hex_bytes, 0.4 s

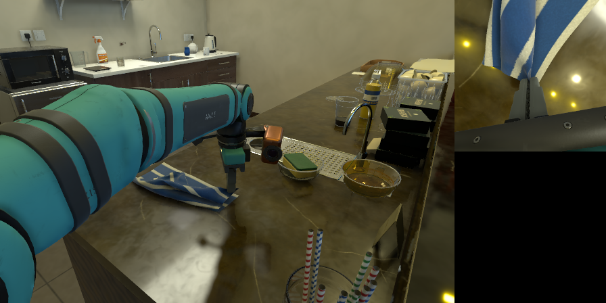R 9 390 597, 0 100 0, -13 0 99, 2. Camera 424, 0 44 90, 100 0 0

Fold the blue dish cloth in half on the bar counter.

7D481A8747EC7FB7CCBE4
